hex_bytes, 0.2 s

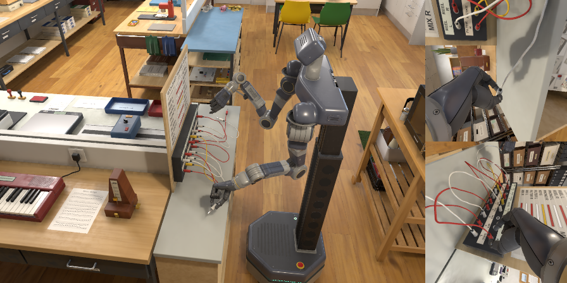R -10 1018 1619, -70 70 13, -18 0 -98, 13, tips 15 28 124, 15 66 125, 6 44 72, -10 40 65, -21 39 59. L 2 1143 1017, -42 70 -57, 81 1 -59, 1, tips 15 -36 124, 16 -59 125, 7 -45 63, -10 -43 56, -22 -42 51. Base. Camera 1222, 0 61 79, 100 1 0

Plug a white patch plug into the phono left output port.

83D5FB7568F37F88F0DE98008008008008008007FB7FE80E8008008008008008008FB7E85DF928808933FFF80A7CA7F180F82C7F0800800800800800800800800800800800800
